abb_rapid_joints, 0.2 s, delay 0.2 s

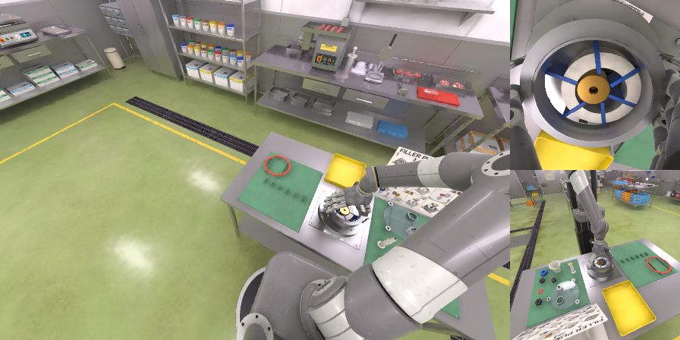R joints 34 44 28 114 -48 37 -93, 538 -84 97, -1 0 -100, -26 97 0, 152, tips 0 -103 169, 30 92 177, 0 98 173, -30 93 176. Torso joints 906. Base. Camera 9 187 911, 55 25 -80, 41 -91 0
MoveAbsJ [33.9,43.7,28.5,114.2,-48.3,37.3,-92.8], vmax, fine, tool0;
g_MoveTo 152.3;
Set_thumb [0.0,-102.5,169.5];
Set_index [30.3,92.3,176.6];
Set_middle [0.0,97.6,173.2];
Set_ring [-30.3,93.1,176.2];
Set_torso [905.8];
Set_base [0.0,0.0,0.0];

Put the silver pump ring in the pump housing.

MoveAbsJ [33.6,44.1,28.0,114.1,-48.6,36.6,-92.2], vmax, fine, tool0;
Set_thumb [0.0,-79.7,178.7];
Set_index [30.3,80.2,181.2];
Set_middle [0.0,86.5,177.7];
Set_ring [-30.3,80.0,180.7];
